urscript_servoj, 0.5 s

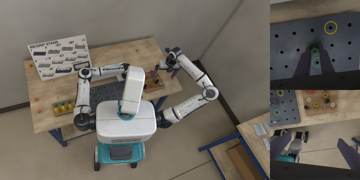R joints -16 132 40 105 -47 94 -142, 370 -292 295, 0 0 -100, 0 -100 0, 128. L joints 91 4 -98 81 93 -83 93, 447 -40 23, 0 0 -100, 28 -96 0, 20. Torso joints 358. Base. Camera -295 123 1328, 47 -17 -87, -8 -99 15
servoj([-0.2862, 2.3057, 0.7020, 1.8303, -0.8163, 1.6411, -2.4850]) # right
rq_move(0) # right
servoj([1.5950, 0.0735, -1.7085, 1.4190, 1.6155, -1.4428, 1.6281]) # left
rq_move(214) # left
set_torso([0.358])
set_base([0.000, 0.000, 0.0000])

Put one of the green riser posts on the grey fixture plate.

servoj([-0.2934, 2.3091, 0.7020, 1.8213, -0.8165, 1.6412, -2.4907]) # right
servoj([1.5662, 0.0665, -1.7260, 1.4018, 1.5928, -1.4210, 1.6212]) # left
rq_move(255) # left
set_torso([0.357])
set_base([0.000, 0.000, 0.0003])
